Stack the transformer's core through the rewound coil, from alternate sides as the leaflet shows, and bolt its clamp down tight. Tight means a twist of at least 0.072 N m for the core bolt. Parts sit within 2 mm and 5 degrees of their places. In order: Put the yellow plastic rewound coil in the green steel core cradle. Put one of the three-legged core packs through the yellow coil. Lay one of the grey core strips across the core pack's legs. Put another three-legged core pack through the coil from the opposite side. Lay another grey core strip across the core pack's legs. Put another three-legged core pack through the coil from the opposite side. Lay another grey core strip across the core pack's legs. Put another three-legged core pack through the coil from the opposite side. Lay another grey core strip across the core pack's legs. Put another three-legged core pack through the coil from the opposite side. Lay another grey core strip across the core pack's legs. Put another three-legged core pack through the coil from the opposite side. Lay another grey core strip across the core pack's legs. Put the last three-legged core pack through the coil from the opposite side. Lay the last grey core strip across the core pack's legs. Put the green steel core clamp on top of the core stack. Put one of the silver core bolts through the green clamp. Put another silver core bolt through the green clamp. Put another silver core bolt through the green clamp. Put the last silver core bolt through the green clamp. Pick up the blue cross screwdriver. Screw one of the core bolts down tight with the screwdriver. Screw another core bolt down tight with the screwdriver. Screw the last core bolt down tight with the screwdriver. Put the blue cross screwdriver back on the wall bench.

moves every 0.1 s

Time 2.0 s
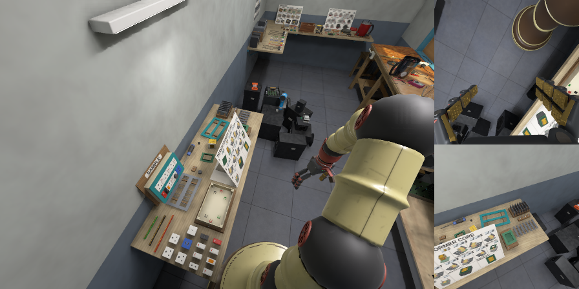C549 R612698361500600500403500477132e574551302

R499498499
B500499501
B502495503
B504491505
B505486508
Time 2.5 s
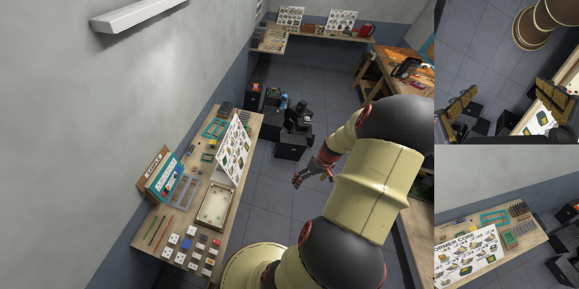C549 R612698362500600500403500477132e575551303

B507481511
B509476515
B510472517
B512467520
B514463522
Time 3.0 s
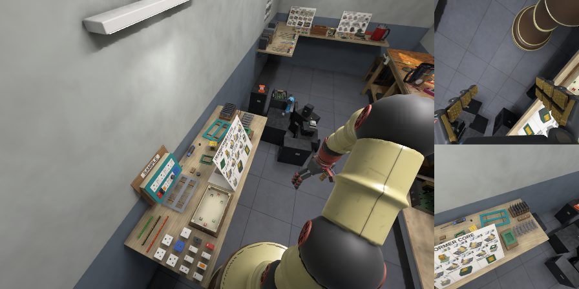C549 R612698362500600500403500477132e574551302

B516459525
R500499499 B517455527
B519451530
B520447532
B522444534
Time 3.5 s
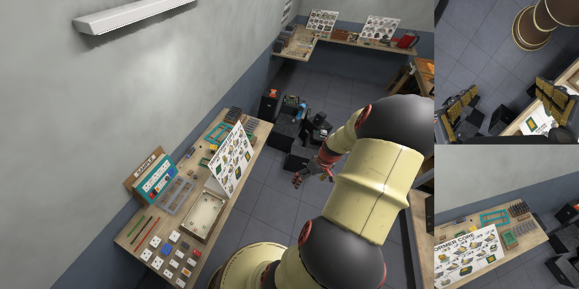C549 R612698361500600500403500477132e573551301

B523441536
B524439537
B525436539
B526434540
B527432541
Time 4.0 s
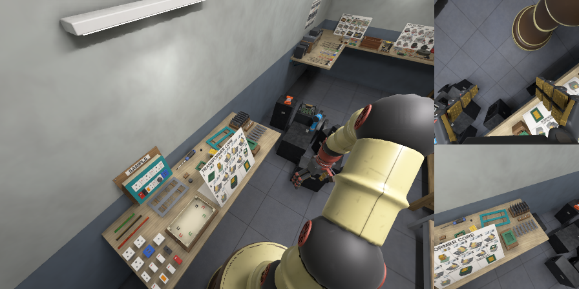C549 R612698362500600500403500477132e572551301

B528430542
B529429544
B529428544
B529427544
B529427544
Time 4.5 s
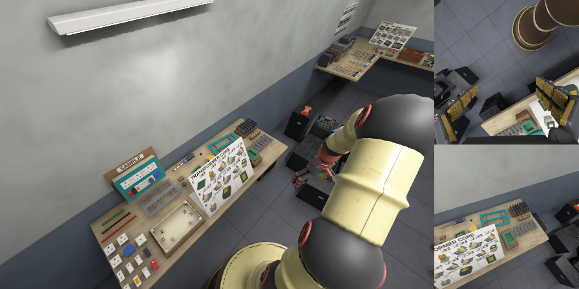C549 R612698361500600500403500477132e572551300

B529427545
B529427545
B529427544
B529428543
B528430543
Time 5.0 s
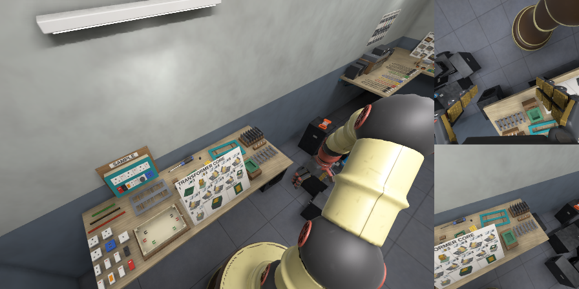C549 R612698361500600500403500477132e571551300

B528432542
B527433541
B526435540
B524437538
B523440536
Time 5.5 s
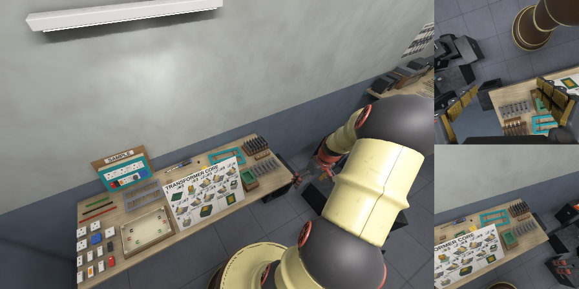C549 R611698361500600500403500477132e572551300

B522443534
B521446533
B520450531
B519453528
B517457526
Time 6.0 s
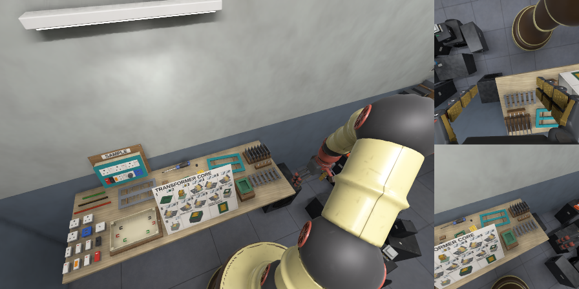C549 R611698361500600500403500477132e572551301

B515461524
B513466521
B511470518
B509474515
B508479513
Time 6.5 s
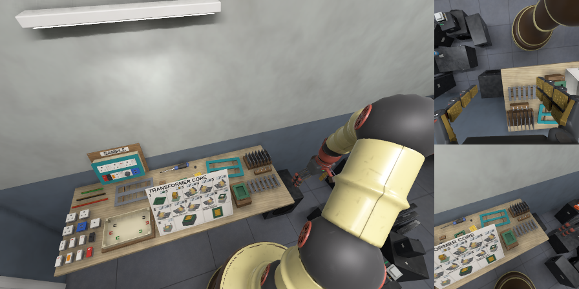C549 R611698361500600500403500477132e573550301

B506484510
B504488507
B502493504
hold
hold
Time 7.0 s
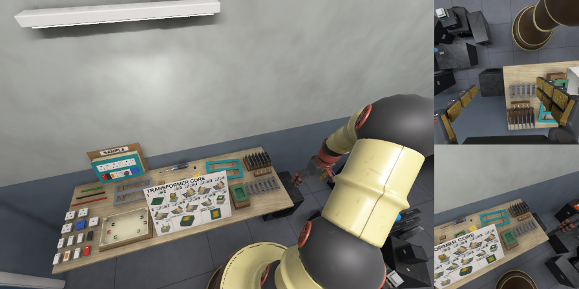C549 R611698361500600500403500477132e574550302

R481505500
R464512502501499500500
R454517503
R453516504502499500500
R453516502
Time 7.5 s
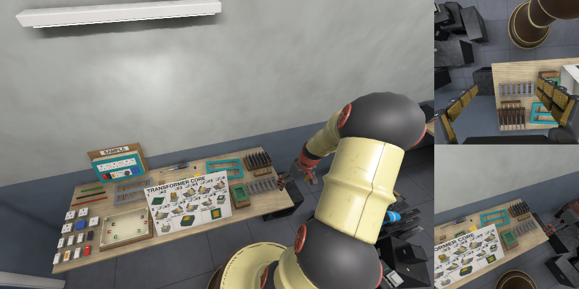C549 R593706363500600501403501476132e568551305

R454514500502499501500
R455514500
R455514500502499502500
R455515501
R455515501502499501500
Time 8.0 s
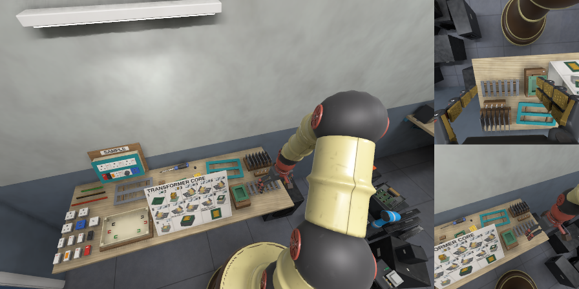C549 R570714363500600503403500475132e559554310

R454516500502499501500
R456515500
R472509499
R489502500
hold
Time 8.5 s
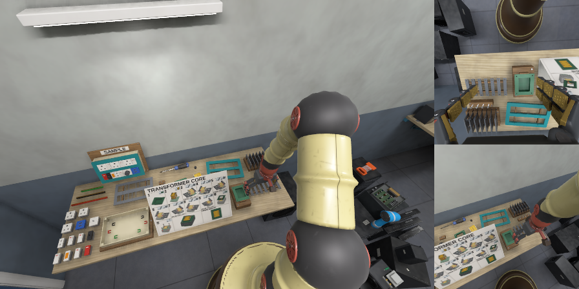C549 R556719363499600504403500474132e552557314

R501498499501500501500
hold
hold
hold
hold
hold
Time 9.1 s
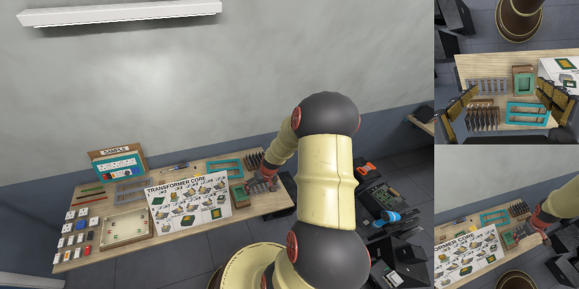C549 R556719364499600505403500474132e551556314

R500497499
hold
R500498499
hold
hold
R483497495503500501500
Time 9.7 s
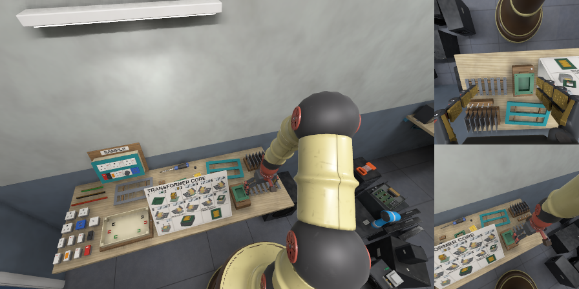C549 R556719364499600505403500475132e551556314

R466496490505500502500
R457495487507500501500
R457495486507499501500
R457495487506499502500
R458496488506500503500
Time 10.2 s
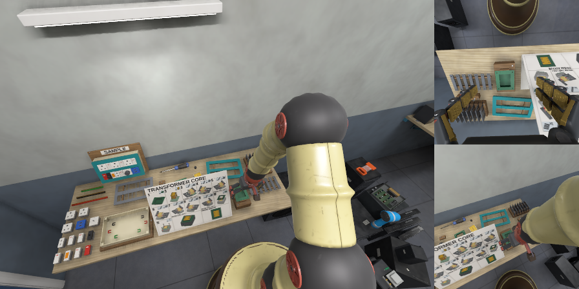C549 R535717358497599516403501474132e542553307

R458496488506500503500
R458495487506500503500
R457493486506499503500
R456493486507499503500
R455493486507499502500
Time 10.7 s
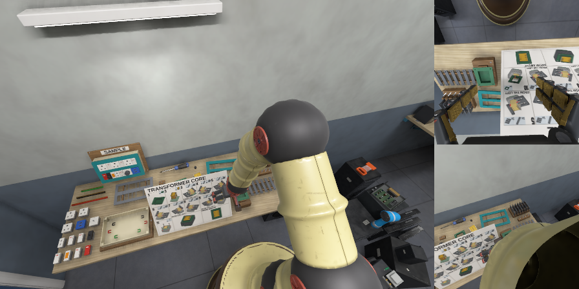C549 R513716352493596528403501474132e530551300

R456494486506500503500
R456494488506500503500
R457493488506499503500
R458494487506499503500
R458495488506499503500
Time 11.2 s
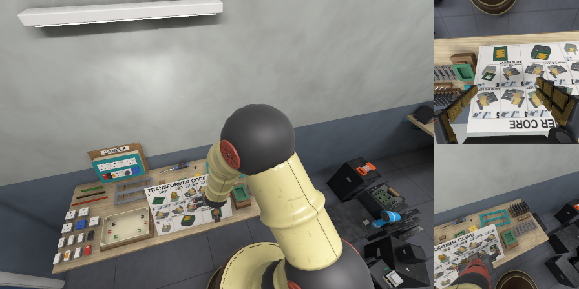C549 R491714346491592538403501475132e517550296

R459495488506499503500
R459495487506499503500
R458495487506500503500
R460495487506499503500
R475497491504499502500
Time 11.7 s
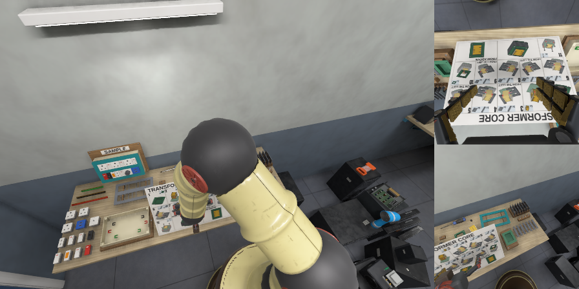C549 R471712340488587548403501474132e503551289

R491497496
R501498500
hold
hold
hold
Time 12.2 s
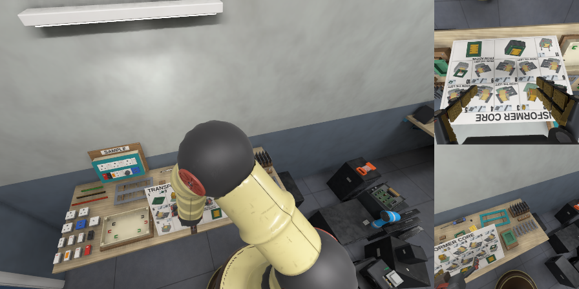C549 R469712340487587548403500474132e501552288

R500486503498498506500
R500473506497497511500
R503469508496497513500
R503474506496497511500e538494484
R501478508496498508500
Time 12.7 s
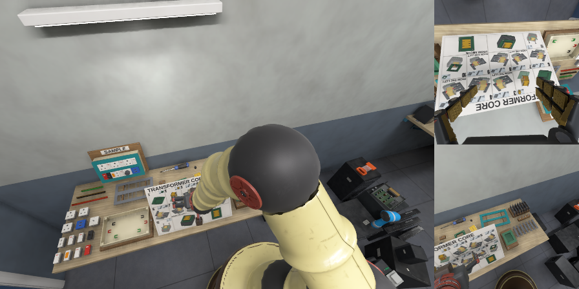C549 R469700343470585543406482470132e518547282

R501479511494499502500
R502477514492499496500
R503479511493500494500
R502484508495500495500
R503492505496500496500
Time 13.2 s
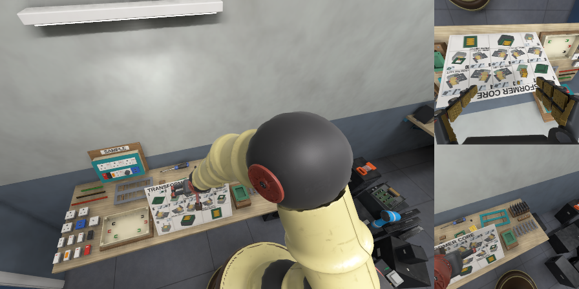C549 R470691348474591532406483471132e524541280

R502495503497500497500
R501495501497500498500
R501492503497500498500
R503492505497500497500
R503491513495501494500
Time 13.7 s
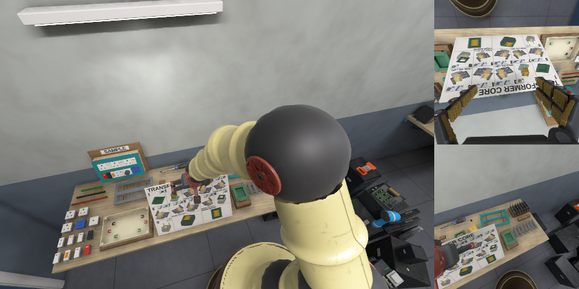C549 R470689351479594527405487472132e523540282

R503489522492501492500
R500491532490500492500
R499496538491500493500
R498500540492500494500
R499500540493500495500
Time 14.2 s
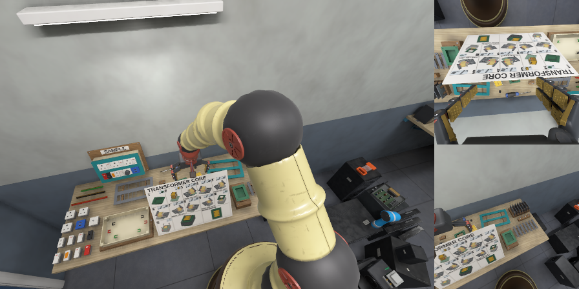C549 R469687368491599511404495473132e518544295

R499500540493500495500
R499501541494500495500
R499506541494501495500
R499511540495501496500
R500517537
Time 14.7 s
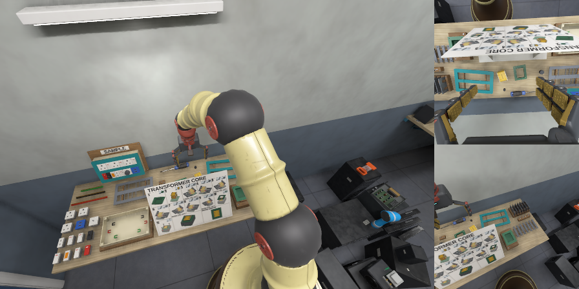C549 R468691389500600500403500474132e510556314

R501522533
R502526529
R501526528
R501518520
Re492503518
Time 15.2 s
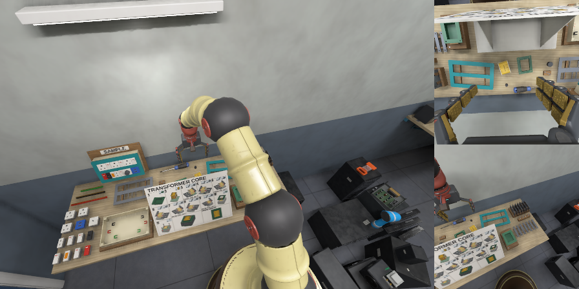C549 R468703403500600499403500475132e507569327

Re493495511
R501497497
Re493496513
R501499500
Re493496513
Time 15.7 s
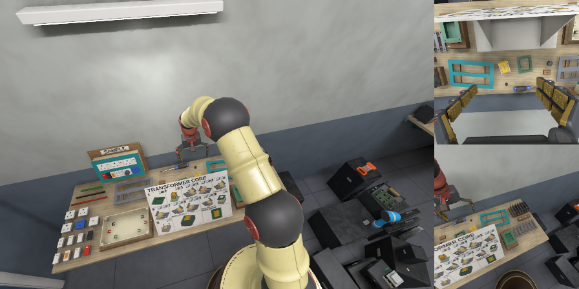C549 R468703403500600500403500475132e507569328

R502499500
hold
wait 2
Re493496513
hold
hold
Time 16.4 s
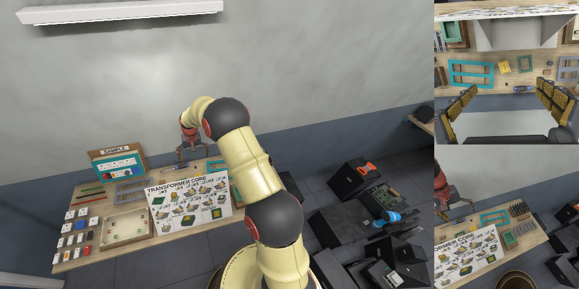C549 R468703403500600500403500475132e507569328

R503511499500497500460
R504525498500494500460
R504534497499493500460
R503532498500493500500
R504532497501493500500
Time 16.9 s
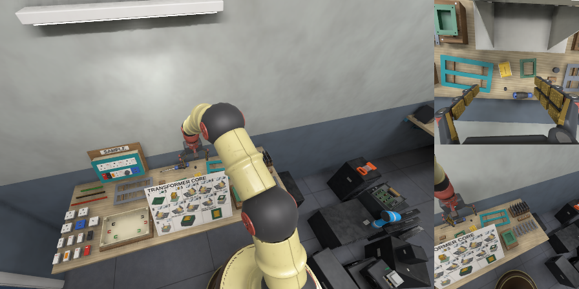C549 R470717402500600499407500464122e505576332

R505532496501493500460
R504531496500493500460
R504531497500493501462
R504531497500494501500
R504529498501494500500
